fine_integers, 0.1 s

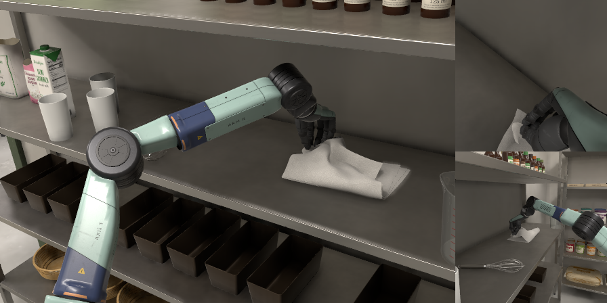R 598 439 48, 5 6 -100, 70 71 8, 0, tips 21 40 122, 22 55 127, 4 52 124, -13 49 122, -27 49 110. Camera 245 -662 640, 12 88 -46, 98 -17 -8
59789,43919,4769,11737,28802,1147,0,2074,4024,12228,2197,5531,12701,436,5244,12353,-1291,4859,12235,-2748,4911,10963

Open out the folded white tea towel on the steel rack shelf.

55958,40214,9594,11523,28283,2716,0,2074,7424,10428,1767,2608,11295,446,4577,12052,-1229,4795,12166,-2745,4930,10957
